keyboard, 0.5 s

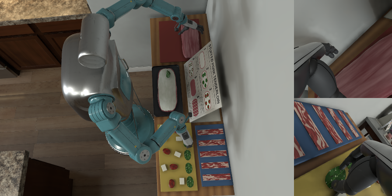R 102 1483 320, 0 100 0, 41 0 -91, 17, tips 14 24 124, 15 70 126, 6 43 74. L 172 1436 1070, 0 100 0, -100 0 -1, 96, tips 15 32 111, 21 -125 112, 4 -125 113. Base. Camera 2367, -9 92 38, 100 9 0

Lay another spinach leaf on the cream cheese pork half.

R> x7 thumb 1 4 0 index 0 -6 -1
